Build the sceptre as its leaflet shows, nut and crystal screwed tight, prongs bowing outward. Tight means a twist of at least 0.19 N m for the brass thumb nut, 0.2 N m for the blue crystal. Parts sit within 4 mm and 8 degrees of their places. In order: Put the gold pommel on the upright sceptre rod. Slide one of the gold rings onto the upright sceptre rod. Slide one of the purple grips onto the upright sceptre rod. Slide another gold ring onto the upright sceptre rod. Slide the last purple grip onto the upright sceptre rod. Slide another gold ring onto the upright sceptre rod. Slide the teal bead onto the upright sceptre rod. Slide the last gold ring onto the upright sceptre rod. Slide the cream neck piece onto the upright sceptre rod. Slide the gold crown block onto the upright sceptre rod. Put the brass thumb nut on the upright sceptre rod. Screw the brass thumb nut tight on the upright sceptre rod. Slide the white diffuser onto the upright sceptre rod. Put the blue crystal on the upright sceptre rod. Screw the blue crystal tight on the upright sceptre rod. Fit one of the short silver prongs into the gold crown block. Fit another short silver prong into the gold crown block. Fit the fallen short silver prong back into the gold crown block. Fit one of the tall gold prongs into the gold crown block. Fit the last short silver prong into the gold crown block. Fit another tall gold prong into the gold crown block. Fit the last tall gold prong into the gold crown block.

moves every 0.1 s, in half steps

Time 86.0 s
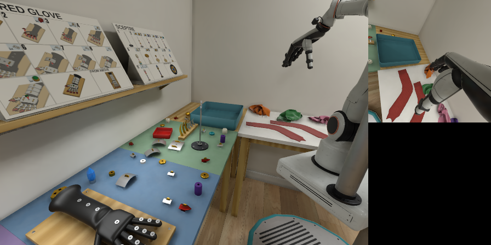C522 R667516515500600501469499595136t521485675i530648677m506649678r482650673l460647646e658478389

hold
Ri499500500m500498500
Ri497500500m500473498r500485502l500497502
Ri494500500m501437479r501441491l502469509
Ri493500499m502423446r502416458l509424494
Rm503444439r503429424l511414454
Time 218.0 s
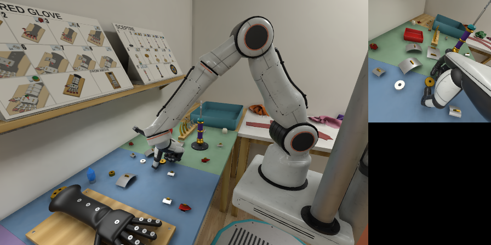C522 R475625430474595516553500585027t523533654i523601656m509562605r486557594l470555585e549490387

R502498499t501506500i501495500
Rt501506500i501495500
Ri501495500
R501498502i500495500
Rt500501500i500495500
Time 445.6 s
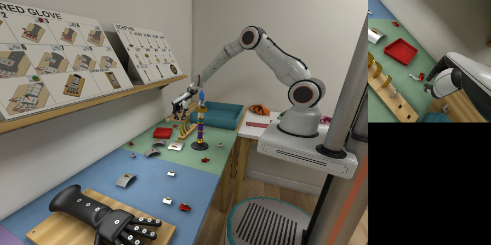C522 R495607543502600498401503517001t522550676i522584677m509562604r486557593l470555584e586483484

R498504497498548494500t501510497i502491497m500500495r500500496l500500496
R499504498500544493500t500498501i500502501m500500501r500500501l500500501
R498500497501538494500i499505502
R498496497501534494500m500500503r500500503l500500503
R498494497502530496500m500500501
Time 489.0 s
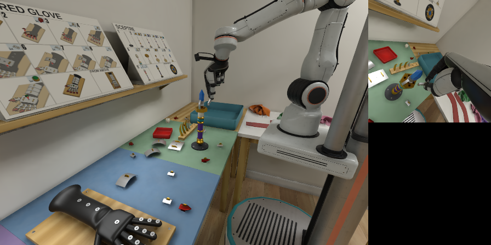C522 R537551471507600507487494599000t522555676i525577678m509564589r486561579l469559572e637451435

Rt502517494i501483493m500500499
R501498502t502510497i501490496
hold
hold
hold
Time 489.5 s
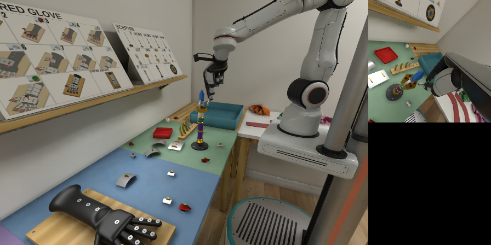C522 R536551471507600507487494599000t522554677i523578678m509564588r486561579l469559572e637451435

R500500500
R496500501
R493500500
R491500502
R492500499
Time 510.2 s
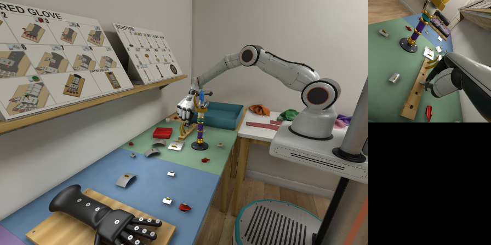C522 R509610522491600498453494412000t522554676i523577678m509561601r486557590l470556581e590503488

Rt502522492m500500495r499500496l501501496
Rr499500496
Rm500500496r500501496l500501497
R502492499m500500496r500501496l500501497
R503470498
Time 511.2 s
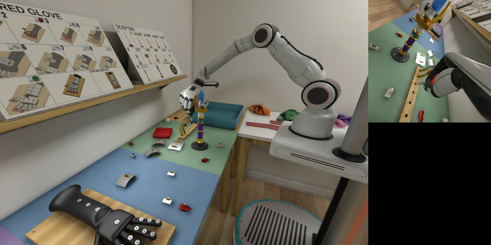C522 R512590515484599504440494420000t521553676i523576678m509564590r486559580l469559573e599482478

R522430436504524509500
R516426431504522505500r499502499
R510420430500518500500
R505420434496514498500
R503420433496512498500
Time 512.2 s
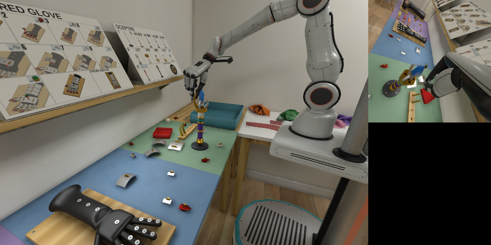C522 R516553480487599507421494439000t521553676i523576678m509564590r485561579l469560572e624455444

R513488473497502500500
hold
hold
hold
R503500498
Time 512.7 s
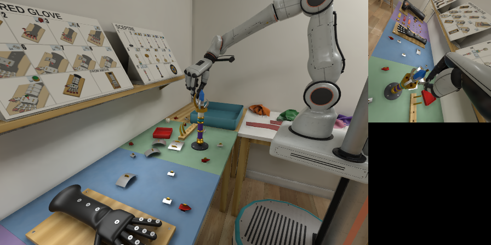C522 R517552478487599506421493439000t521553676i523576678m509564590r485561579l469560572e627454442

R505500494
R508498491
R508500491
R508502491
R507504492
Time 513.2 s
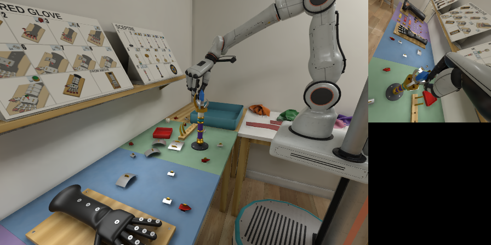C522 R518553476487599506421493439000t521553676i523576678m509564590r485561579l469560572e628453441

R505504494
R503506498
R503508500
R503510500
R503510500
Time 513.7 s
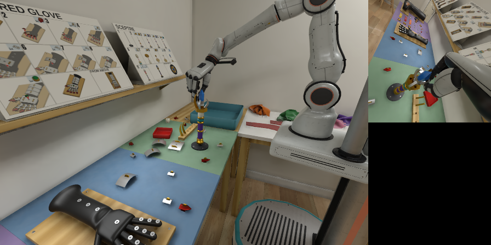C522 R519555475487599506421493439000t521553676i523576678m509564590r485561579l469560572e628453441

R502510499
R502508499
R502508499t504523492
R502508499
hold
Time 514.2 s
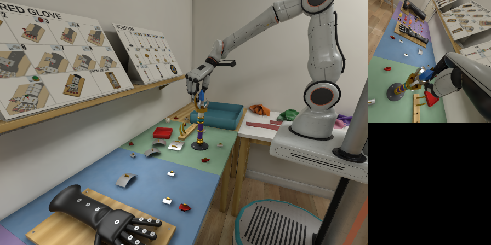C522 R518557475487599506421493439000t521553676i523576678m509564590r485561579l469560572e627454442

R503498500
hold
hold
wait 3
Rt503519493i503480492
Rt501508497i501492497
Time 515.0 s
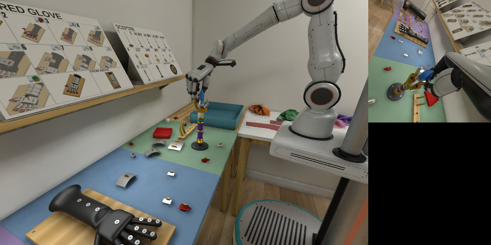C522 R518557475487599506421493439000t522553676i523576678m509564589r485561579l469560572e627454442

Rt500499500i500501500
Rt500499500i500501500
Rt500499500i500502500
Rt500498500i500502500
Rt500496500i499505500m500500501r500500501l500500501
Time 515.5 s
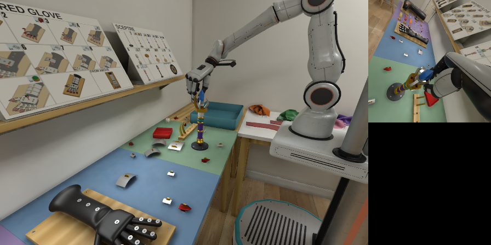C522 R518557475487599506421493439000t521551676i523578678m509564589r485561579l469560572e627454442

Rt501494500i499509500m500501505r500499502l500500504
Ri498510500m500498509r500497509l500498505
Rt500499500i499507500m500495508r500498505l502497508
Ri500501500m500497507r501496506l501498505
R494486512501496502500m500498505r501498505l500500504
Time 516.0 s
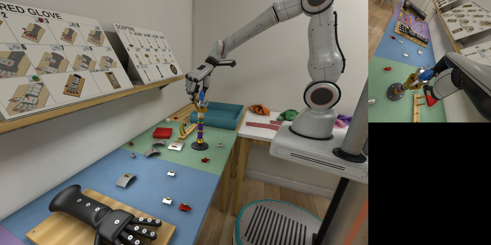C522 R518557475487599506421493439007t522546676i522588678m509561600r486558587l469557580e627454442

R483474530501492502500m499502505l500500502
R475504546501486502500m499500503r500500503l501500502
R470552557501478502500m500501503r500501502
R470584560502474503500r500501502l501499502
R473588557502474503500
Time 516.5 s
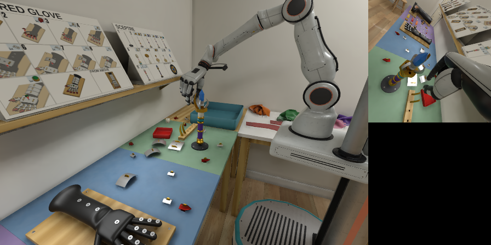C522 R512562486485599506430493429006t521546676i522587678m509561605r486556592l470557583e614461454

R473586555502474503500r499500501
R469586555501474502500l500499501
R468580551501476502500
R472572546500480500500
R480556530500488500500
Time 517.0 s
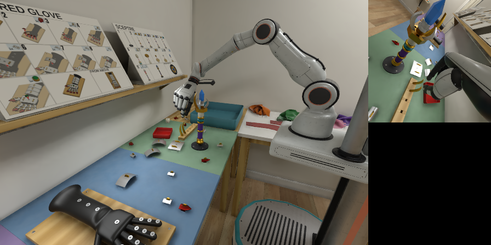C522 R503585501483599502450493414006t521546676i522587678m509562606r486556593l470555585e595480472

R489542516501494502500
R498524507
hold
R502498499
hold
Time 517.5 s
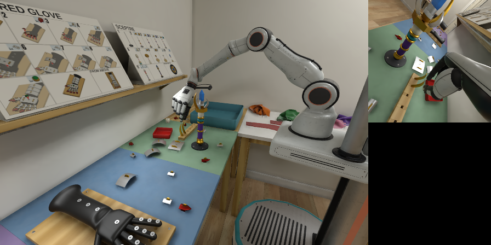C522 R501594504483599501454493412006t521546676i522587678m509562606r486556593l469555585e592486475

hold
hold
hold
R502498499500498500500
hold
R502510499
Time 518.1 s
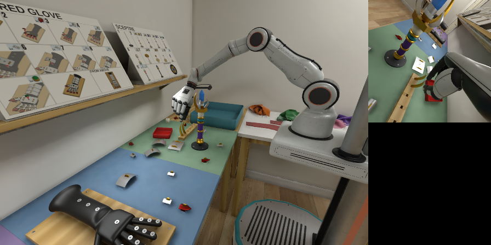C522 R500594504483598501454493411006t521546676i522587678m509562606r486556593l469555585e592486475

R503522500
R502532499
R502532499
R502528499
R503522500502502499500
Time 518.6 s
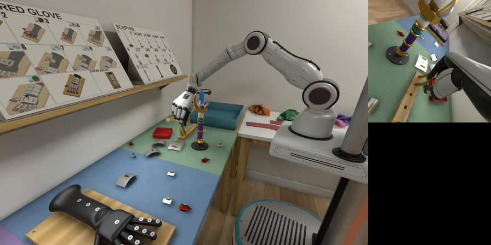C522 R500602504483599501454493411006t521546676i522587678m509562606r486556593l469555585e590489477

R503512500
R503504498501500502500
Rt500500501
hold
hold
Rt500506500i500497501
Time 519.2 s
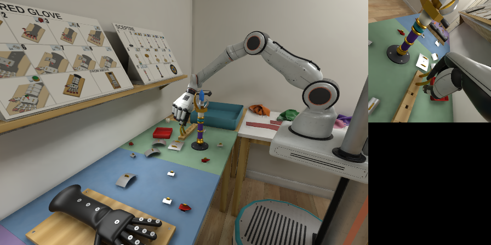C522 R500603504483599502454494412006t521546677i522586678m509562606r486556593l469555585e590489477

hold
Rt500506500i500495500
Rt500505500i501493500
Rt500505500i501493500
Rt500505500i501494500
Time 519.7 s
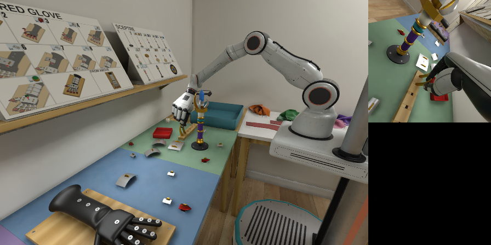C522 R500603504483599502454494412000t521554677i523580679m509562606r486556593l469555585e590489476

Rt500508497i501492497m500500499r500501499l501500499
Rt502517493i503483493m500500495r500501496l501501496
Rt503526489i505475488r500500496
Ri504476489m500500495r500500496l501501496
Ri503475490m500500495r500500496l501501496
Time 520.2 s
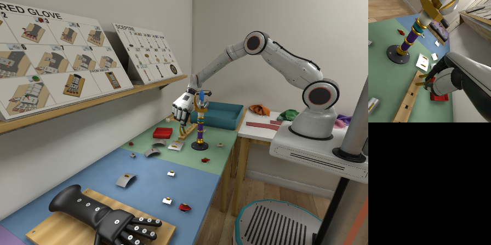C522 R500603504483599502454494412000t522556676i525578678m509562601r486557589l470556581e590489477

Rr500501496
Rm500500496r500501496l500501497
Rt503524491m500500496r500501496l500501497
hold
R503476500500502500500m500500496r500501496l500501497
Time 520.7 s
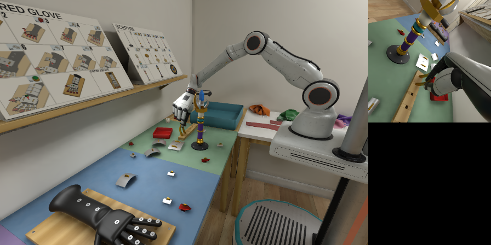C522 R500603504483599502454494412000t522555676i524578679m509562594r486558583l469558575e590489477

R503448500500504500500m500501496l500501497
R509420496500514500500
R520408487502526499500m500502498r499502499
R531408482503540500500
R539414476503550500500
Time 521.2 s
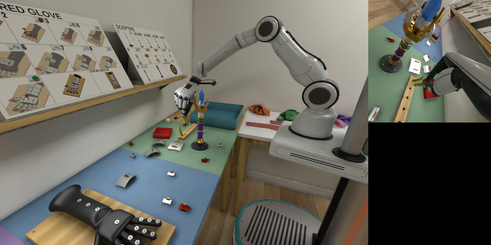C522 R503586503483598505441494420000t522555676i524578679m509564590r486559580l469559573e601473467

R544424475502554499500t504525491r500502499
R544428472503556500500
R544430472504556499500
R544432472504556499500
R540438473504554499500
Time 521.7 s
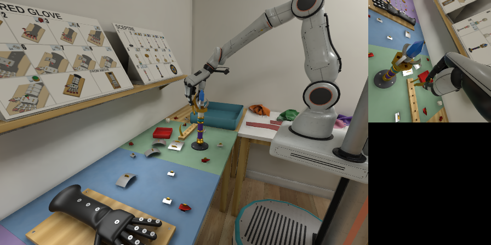C522 R516564495490598516406495466000t522556676i524578679m509564589r486561580l469559572e624455445

R536446475504548499500
R530454477503542498500
R524460479502536499500
R521464482503532500500
R518468481503530500500
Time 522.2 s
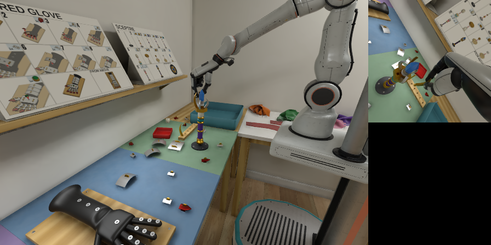C522 R524553490496598520400495505000t522556676i524578679m509564589r486561580l469559572e642451431

R516472481502528499500
R516476481502526499500
R513478480503524500500
R512480479503524500500
R508484477502522499500
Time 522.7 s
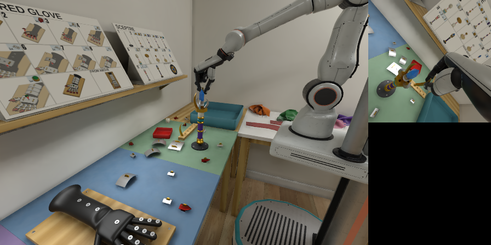C522 R528546484499598521405493529000t522556676i524578679m509564589r486561580l469559572e651451426

R502490476502516499500
R499496478502508499500t505524490
R499500488502504499500
R500500497
hold
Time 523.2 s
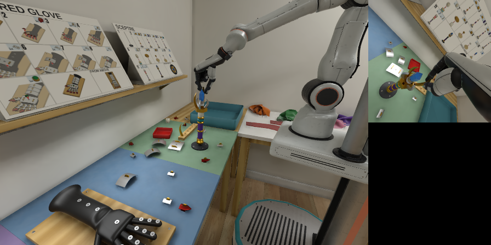C522 R528545479501598522408493537000t522556676i524578679m509564589r486561580l469559572e653451426

hold
hold
hold
R500500497
R496500495
R495500494
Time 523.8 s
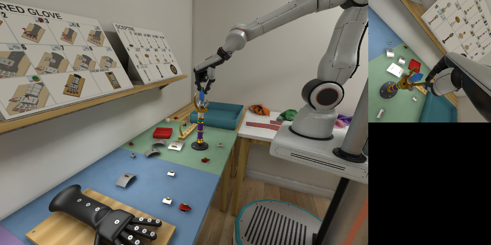C522 R528545479502598522407493537000t522556676i524578679m509564589r486561580l469559572e652451427

R495500494
R497502492
R496502491
R496506495
R499508498
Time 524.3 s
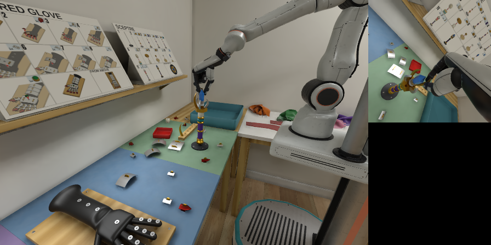C522 R526547477502598522407493537000t522556676i524578679m509564589r486561580l469559572e651451427

R503510500t505524491i503475489
R503510500
R503510500
R503510500
R503510500
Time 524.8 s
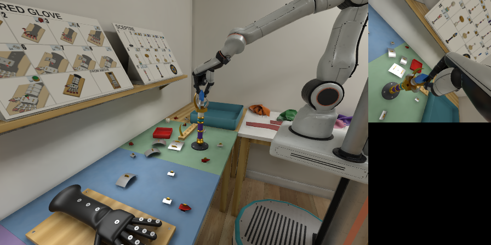C522 R527550477502598522407493537000t522555676i523578678m509564589r486562579l469559572e650451427

R503510500
R503506500
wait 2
Rt505523492i504477491
Rt503511497i502489496
Rt500500499i500501500
Rt500499500
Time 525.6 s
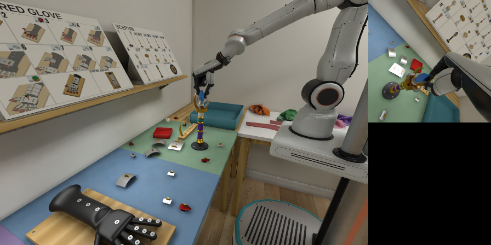C522 R527551477502598522407493537000t522555676i523579678m509564590r486562579l469559572e650451428

Rt500498500i500501500
Rt501498500i500501500
Rt501497500i500503500
Rt500494500i499507500m500501504r500500504l500499502
Rm500498509r500497508l501497508
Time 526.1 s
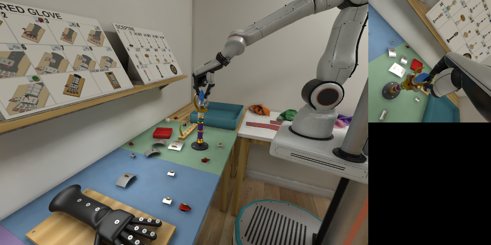C522 R527551477502598522407493537002t522550676i523583678m509565590r486561580l469559573e650451428

Rt499497500i499504500m500499506r500498505l500498505
Rm499498509r500497508l500499503
R503486508500498500500m499499507r500498506l501498504
R506468518500494500500m500498506r500498506
R508466524498486501500m500500503r500500503
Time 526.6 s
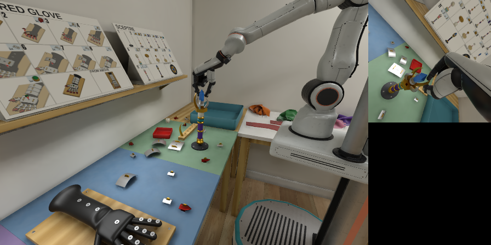C522 R527548478501597522407493535006t521547676i522587678m509562603r486557592l470555582e651451427

R508476524497480500500m500500502r500500502l500500502
R505488524497476500500
R504500522497474500500l500501502
R503508520500474500500
R499512518498474501500
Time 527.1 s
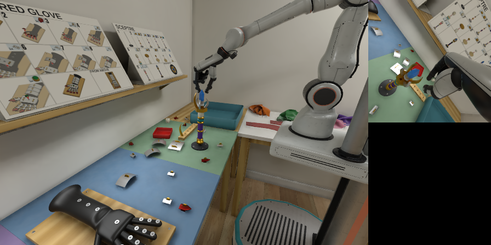C522 R528546484497598521401494514006t521547676i522587678m509562605r486557594l470555584e650451427

R493518518497472500500
R487524520497468500500
R482532519498464501500
R476538518498460501500
R469550518498456501500
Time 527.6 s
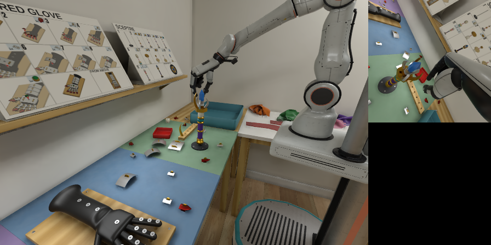C522 R523553489491598518402494482006t521547676i522587678m509562605r486557594l470555584e638451434

R460562520498448501500
R454572519496444501500
R450576517496444501500
R448578514497446500500
R448578511497448500500
